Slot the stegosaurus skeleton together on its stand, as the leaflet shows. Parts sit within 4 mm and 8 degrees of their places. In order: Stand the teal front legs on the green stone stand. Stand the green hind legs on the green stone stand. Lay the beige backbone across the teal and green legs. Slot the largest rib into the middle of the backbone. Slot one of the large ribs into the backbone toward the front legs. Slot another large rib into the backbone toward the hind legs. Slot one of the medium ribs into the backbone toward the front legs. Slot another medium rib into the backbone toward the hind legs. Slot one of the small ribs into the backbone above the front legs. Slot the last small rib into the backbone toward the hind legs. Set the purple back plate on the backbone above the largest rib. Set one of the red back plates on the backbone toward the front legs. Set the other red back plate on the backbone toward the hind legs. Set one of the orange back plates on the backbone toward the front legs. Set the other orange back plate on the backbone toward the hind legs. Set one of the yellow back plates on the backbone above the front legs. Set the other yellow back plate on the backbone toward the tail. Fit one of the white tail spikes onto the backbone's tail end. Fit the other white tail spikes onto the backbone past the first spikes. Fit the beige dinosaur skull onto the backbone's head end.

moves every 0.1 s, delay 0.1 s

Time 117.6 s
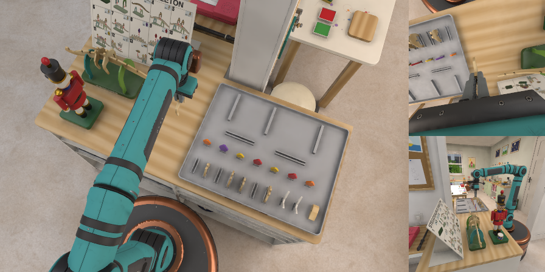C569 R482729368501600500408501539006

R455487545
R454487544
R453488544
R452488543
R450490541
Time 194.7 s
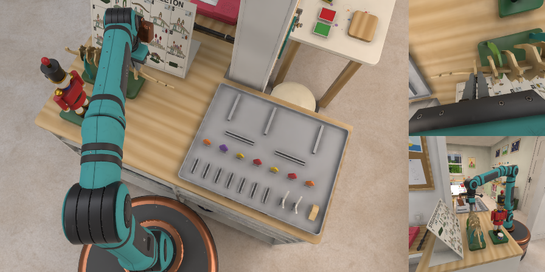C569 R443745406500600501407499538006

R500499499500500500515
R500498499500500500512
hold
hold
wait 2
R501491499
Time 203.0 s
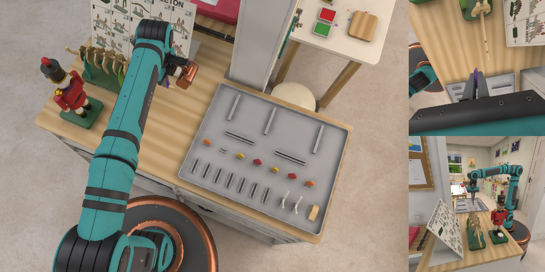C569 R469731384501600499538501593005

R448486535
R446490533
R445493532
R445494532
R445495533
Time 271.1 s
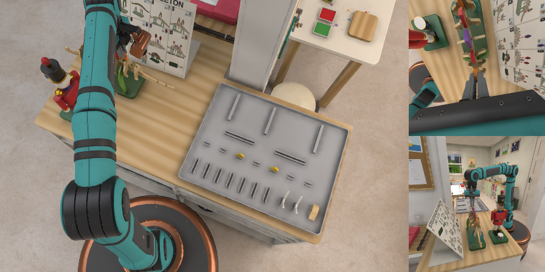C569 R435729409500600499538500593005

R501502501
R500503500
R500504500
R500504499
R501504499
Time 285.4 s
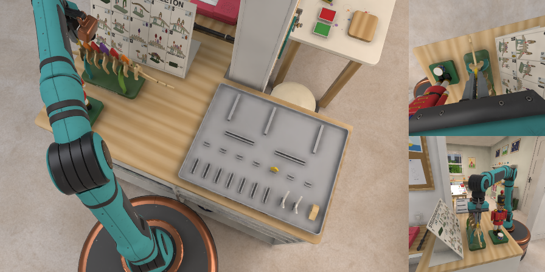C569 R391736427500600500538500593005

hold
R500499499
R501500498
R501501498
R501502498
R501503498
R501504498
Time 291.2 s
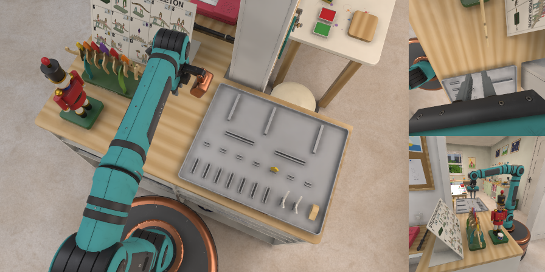C569 R484733375500600500538500593022

R556517463
R556516463
R556516463
R555516463
R554516462
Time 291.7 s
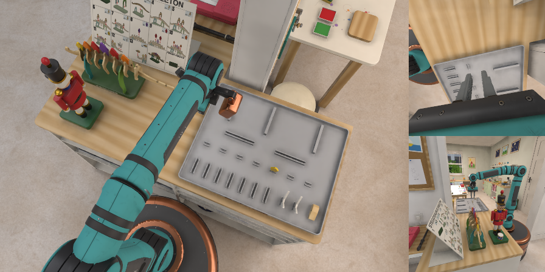C569 R505740362500600501538500593022

R553516463
R554515463499501499500
R554515464
R554515463
R555516463
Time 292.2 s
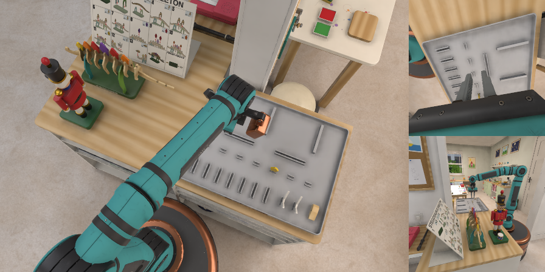C569 R526746348500600500538500592022

R555517464
R555517464
R555516463
R555516463
R555516464
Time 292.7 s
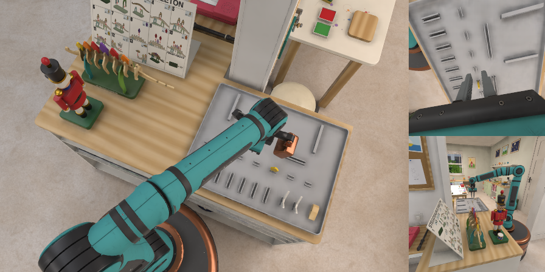C569 R547753334500600500539500592022

R552517467
R547520471
R535528478
R522535486
R511539493
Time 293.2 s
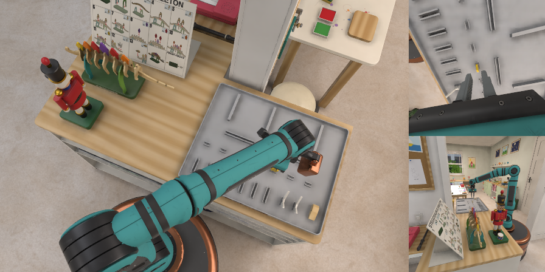C569 R565761323500600500539500592022

R504537497500500500500
R501532498
R499527499
R499520499
R499514500
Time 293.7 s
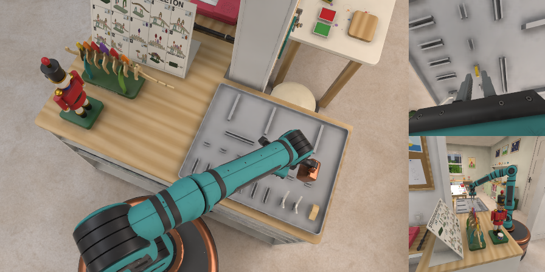C569 R567775322500600500539500592022

R499508500
R499504500
hold
hold
hold
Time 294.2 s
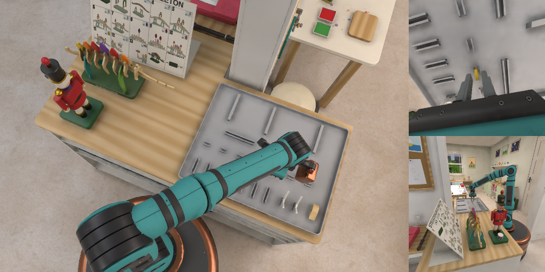C569 R567778322500600500539500592022

hold
hold
R498499500
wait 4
R498499500500500500478
hold
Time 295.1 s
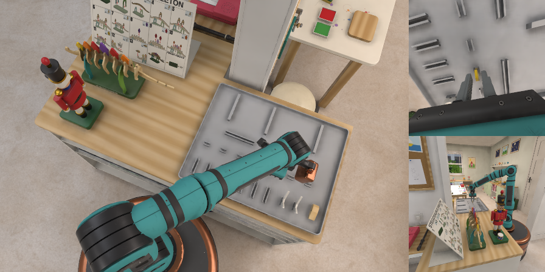C569 R567778322500600500539500592020

hold
hold
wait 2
R500491499
R500483499
R498471500
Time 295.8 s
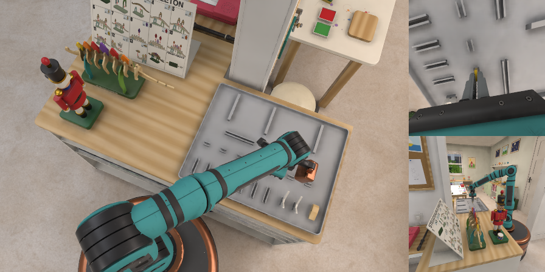C569 R567777322500600500539500592005

R494464502
R484462509
R473464517
R460471524
R452477529
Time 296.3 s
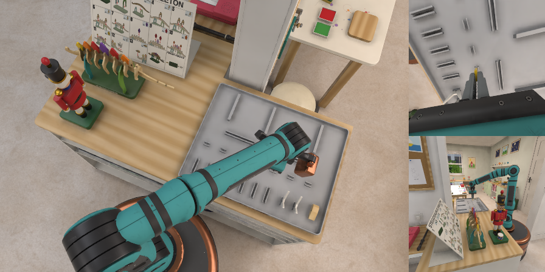C569 R562765325500600500539500592005

R447481531
R446482533
R446482533
R448482534
R448482534
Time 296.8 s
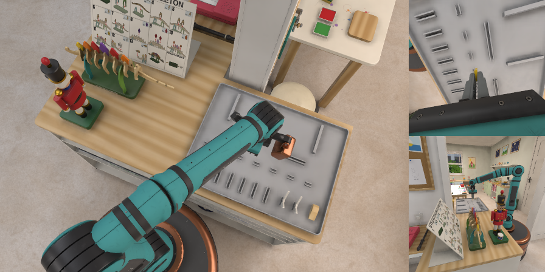C569 R543758337500600500539500592005

R448482535
R447483535
R447483535
R446482534
R446481535
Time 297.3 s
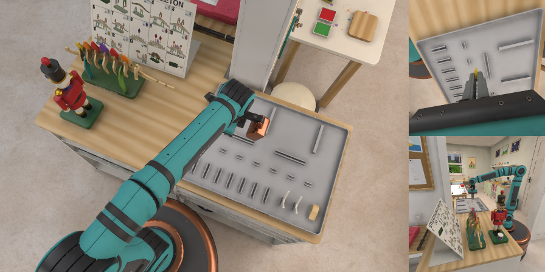C569 R523751351500600499539500592005

R446482535
R447482535
R447483535
R447481535
R447481535
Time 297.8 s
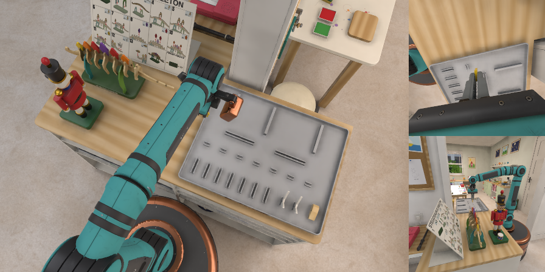C569 R502744364500600500539500592005

R448481536
R448482536
R448482536500499501500
R448483536
R447483537
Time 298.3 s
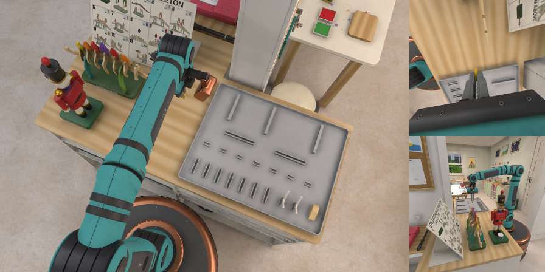C569 R482738378500600499538500592005

R447483537
R446484537
R446488538
R447491537
R448494537
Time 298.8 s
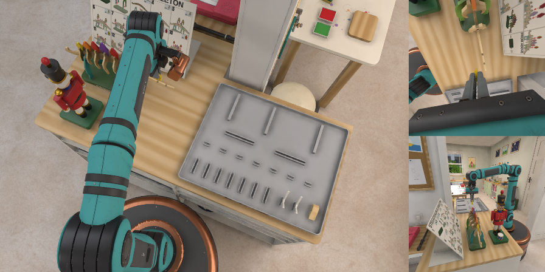C569 R462732392500600499538500593005

R450496535
R456498531
R464500526
R476505518
R487509510501500500500
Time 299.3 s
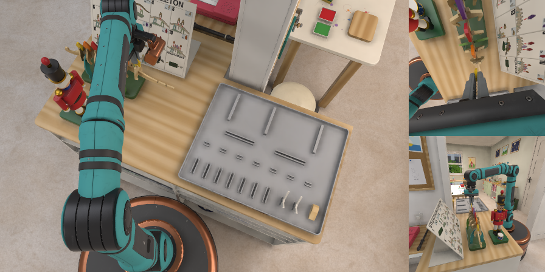C569 R445731404500600499538501593005

R495508504
hold
R500501499
hold
hold
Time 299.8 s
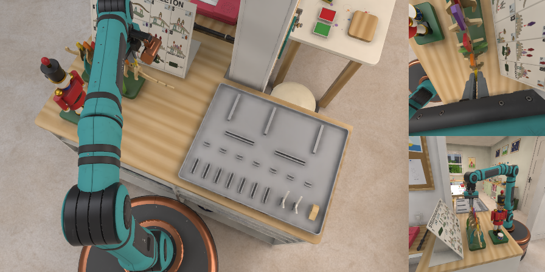C569 R442734406500600500538500593005

hold
hold
hold
R501499498
R502499498
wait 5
R501500499
R501502499
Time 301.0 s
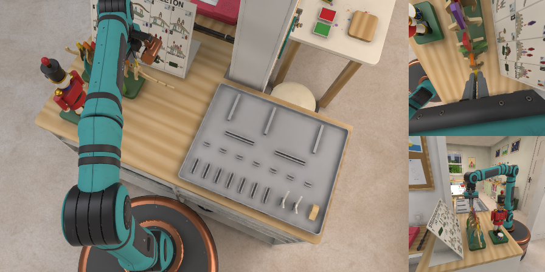C569 R443734406500600500538500593005

R501503499
R501504499
R501504498
R501504498
R501503498
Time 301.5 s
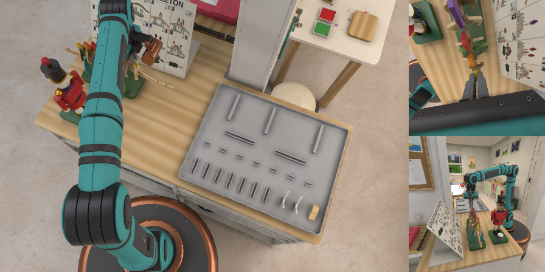C569 R443736406500600500538500593005

R501503498
R501503498
R501503498
R500504499
R500504499
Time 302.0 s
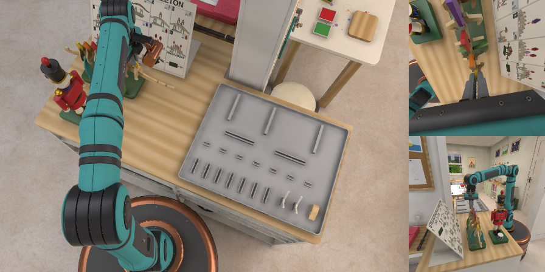C569 R443737406500600500538500593005

R500504499
R501503499
R501502499
R501502499
R500501499
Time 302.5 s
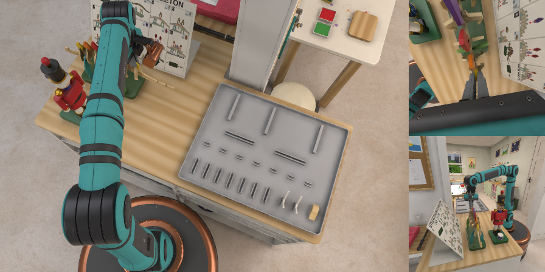C569 R443739406500600500538500593005

R500501499
hold
hold
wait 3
R501499499
R501500499500500500515
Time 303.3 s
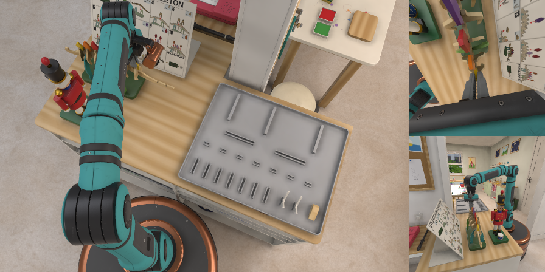C569 R443740406500600500538500593005

R501500499500500500512
R501499499
hold
hold
hold
R500491498
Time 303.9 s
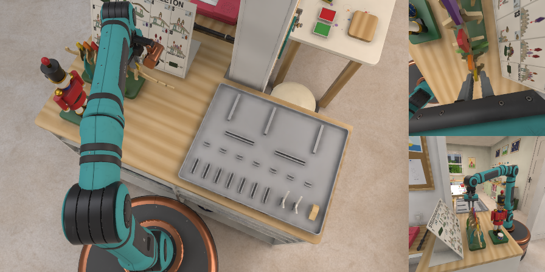C569 R443740406500600500538500593017

R502484497500499500504
R509481490500497500500
R520483482500493500500
R533489472500489500500
R543494465500486501500
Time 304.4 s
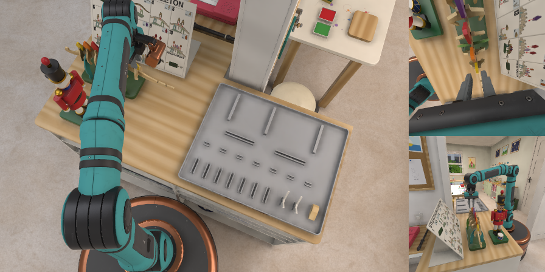C569 R446735403500600500534500594021

R549498460500484500500
R552500458500483500500
R554501456500482500500
R555502456500482500500
R554504456500482500500
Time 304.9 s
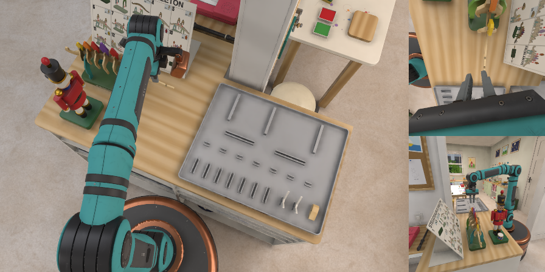C569 R465735388499600500513500599021

R552507456500482499500
R550509456500482499500
R550509456500482499500
R551510455500483499500
R551511455500483499500
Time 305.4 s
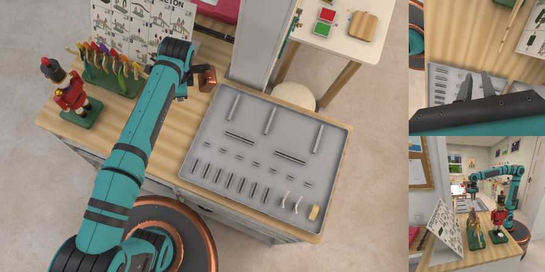C569 R486738372499600500489500599021

R552512455500483499500
R552512455500483499500
R552512455500482499500
R552512455500482499500
R552511456499482499500
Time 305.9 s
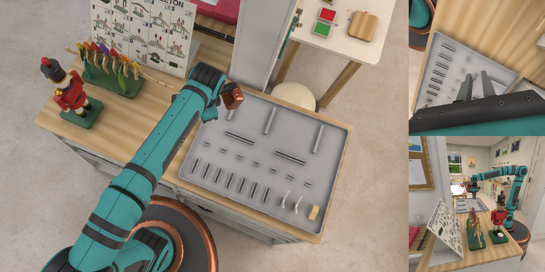C569 R506743355499600501466499594021

R552511456499483499500
R552511456499483499500
R551512456500483499500
R550512456500482499500
R550512457500482499500
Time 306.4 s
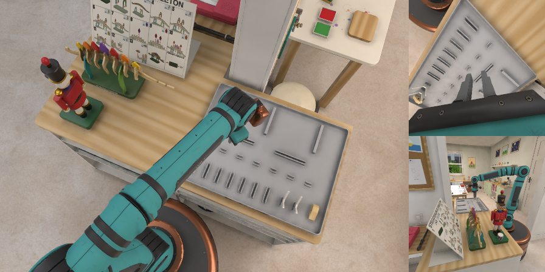C569 R526748339499600500446499584021

R550511457500482499500
R550511458499483499500
R550511457499483499500
R550511457499483499500
R550511456500482499500
